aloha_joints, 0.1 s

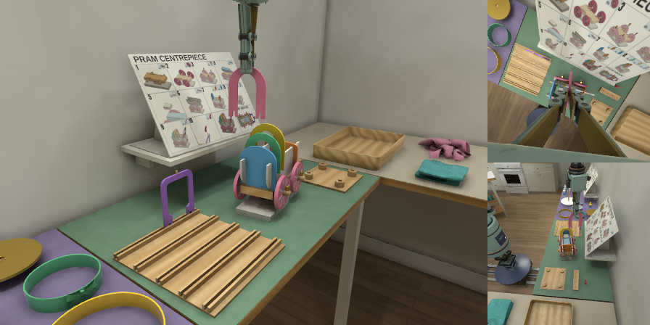R joints 2 34 86 0 60 -21, 862 -22 407, 1 1 -100, 32 -95 0, 5. Torso joints 192. Base. Camera 302 731 462, 57 -75 -34, -80 -61 0
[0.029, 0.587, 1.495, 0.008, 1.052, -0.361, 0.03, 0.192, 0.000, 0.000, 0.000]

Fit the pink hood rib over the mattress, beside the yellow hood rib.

[0.047, 0.568, 1.596, -0.006, 0.978, -0.277, 0.00, 0.192, 0.000, 0.000, 0.000]
